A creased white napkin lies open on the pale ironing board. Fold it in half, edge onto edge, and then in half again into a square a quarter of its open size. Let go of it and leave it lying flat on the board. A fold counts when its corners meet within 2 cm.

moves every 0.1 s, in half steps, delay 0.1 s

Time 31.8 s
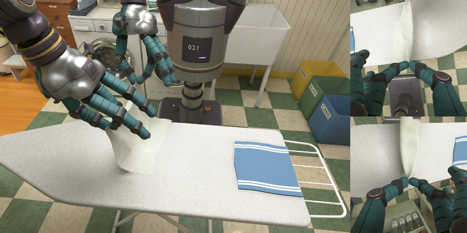C544 R451615359531595507593471479000t500487732i537625732m500513735r463624732e419496459 L466615417502590457403512521000t500515732i537376732m500490735r463376732e503451517

R451578515499500507500 L451578515e439570490
R457580512500500506500 L457580512
R473554508499500504500 L472556510
R490522505 L490524505
hold
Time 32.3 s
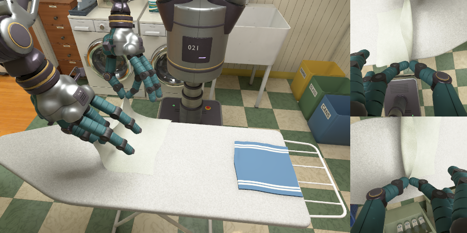C544 R439634362528596509594474478000t500487732i537625732m500513735r463624732e416506457 L453635420502590457403512522000t500515732i537376732m500490735r463376732e489467517

hold
Lt500475488i500502501m500537480r500502501
Lt500480491i500506503m500530485r500506502
Lt500485494i500507503m500522490r500507503
R500496500 L500496500t500486494i500502501m500521491r500502501
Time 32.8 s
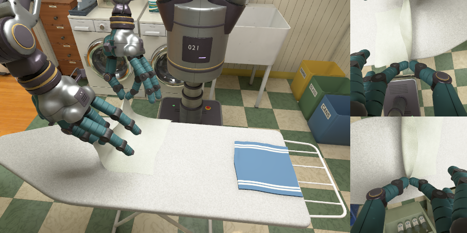C544 R439634362527596508595476479000t500487732i537625732m500513735r463624732e416505458 L453635420500590457403511522000t500515732i537378733m500490735r463378733e489467516

Li500498499r500498499
Li500496498r500496498
R503496503 Li500496498r500496499
Lr500497499
hold
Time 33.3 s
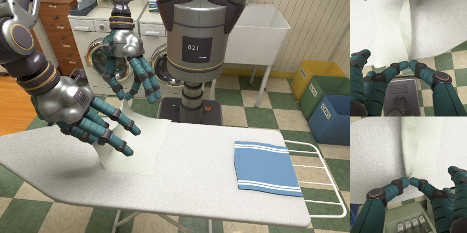C544 R438634362527596508595475479000t500487732i537625732m500513735r463624732e416505458 L453635420500590457403511522000t500516733i537378733m500489735r463378733e489467516

Li500499500
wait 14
R538498497 L534498496500498497500
R573500491501498501500 L565502492498498496500
R601504487 L589506489498498496500t500484493m500523489r500499500
R598508484500496506500 L590510488
R590516488500498506500 L584516488500498500500t500481492i500499500m500527487
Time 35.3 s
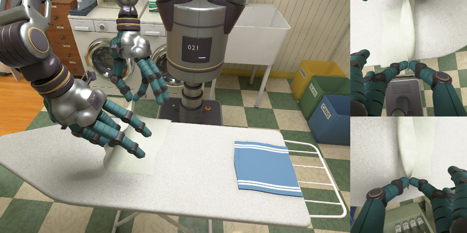C544 R452635360526596509595476479000t500487732i537625732m500513735r463624732e423505453 L465636418502590456403513521000t500516733i537376732m500489735r463376732e490465515

R582524488500498506500 L577526487t500479490m500531484
R570538488500500506500 L572538487500498503500t500476488m500535481
R563546487499500507500 L566548487502498504500t500474487m500538479
R557546488 L559548489502498504500t500471485m500542476
R552542491 L549542491
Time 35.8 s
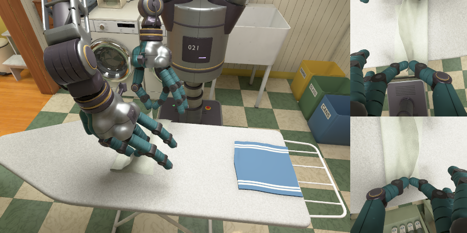C544 R468644356521597510596481480000t500487732i537625732m500513735r463624732e433509446 L482644415501590457403511521000t500515732i537375732m500490735r463375732e491468507

R541534494499500501500 L542534495i500501500
R537528496 L535530497500500500500
R534526496 L534528496t500476488i500502501m500535481r500503501
R529528494 L532528494t500481491i500507502m500528486r500506502
R521518498 L521518498t500486494i500506502m500521491r500506502
